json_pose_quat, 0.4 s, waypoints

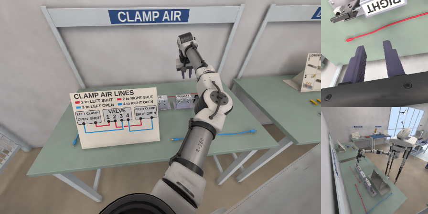R 801 -476 242, 15 -29 -94, 47 86 -19, 28. Base. Head -25 43. Camera 245 -35 631, 66 -31 -68, -43 -90 0
{"arm": {"position": [0.801, -0.476, 0.242], "rotation": [0.109, 0.230, 0.959, -0.127], "gripper": 0.028}, "base": [0.000, 0.000, 0.000], "head": [-0.442, 0.754]}

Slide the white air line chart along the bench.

{"arm": {"position": [0.791, -0.468, 0.216], "rotation": [0.113, 0.341, 0.932, -0.043]}, "base": [0.000, 0.001, -0.001]}
